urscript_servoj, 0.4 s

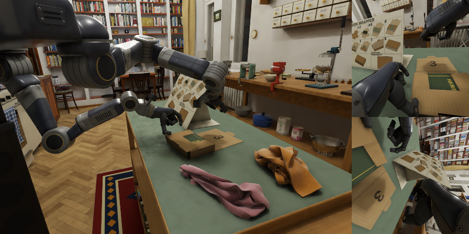R joints -5 97 106 97 -47 -93 -168, 510 -417 127, 54 -35 -77, 54 84 0, 19, tips 17 23 107, 17 70 108, 6 43 75, -10 40 66, -21 39 60. L joints -73 30 24 82 -23 -55 48, 424 -254 48, 10 -52 -85, -97 15 -20, 45, tips 15 -3 112, 15 -82 115, 7 -44 74, -10 -40 66, -21 -39 59. Torso joints 535. Base. Camera -268 -640 368, 83 46 -32, 48 -88 -4
servoj([-0.0851, 1.6989, 1.8567, 1.7007, -0.8146, -1.6203, -2.9405]) # right
rq_move(205) # right
set_thumb([0.017, 0.023, 0.107]) # right
set_index([0.017, 0.070, 0.108]) # right
set_middle([0.006, 0.043, 0.075]) # right
set_ring([-0.010, 0.040, 0.066]) # right
set_little([-0.021, 0.039, 0.060]) # right
servoj([-1.2768, 0.5297, 0.4265, 1.4389, -0.4006, -0.9561, 0.8307]) # left
rq_move(135) # left
set_thumb([0.015, -0.003, 0.112]) # left
set_index([0.015, -0.082, 0.115]) # left
set_middle([0.007, -0.044, 0.074]) # left
set_ring([-0.010, -0.040, 0.066]) # left
set_little([-0.021, -0.039, 0.059]) # left
set_torso([0.535])
set_base([0.000, 0.000, 0.0000])

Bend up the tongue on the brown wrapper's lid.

servoj([0.0496, 1.6357, 1.8454, 1.3484, -0.9855, -1.5881, -2.6101]) # right
rq_move(173) # right
set_thumb([0.015, 0.012, 0.111]) # right
set_index([0.015, 0.081, 0.112]) # right
set_ring([-0.010, 0.040, 0.067]) # right
servoj([-1.2993, 0.4964, 0.4212, 1.4484, -0.4276, -0.9491, 0.8629]) # left
rq_move(131) # left
set_thumb([0.013, -0.002, 0.111]) # left
set_middle([0.006, -0.044, 0.074]) # left
set_ring([-0.010, -0.040, 0.067]) # left
set_base([0.000, 0.000, -0.0002])
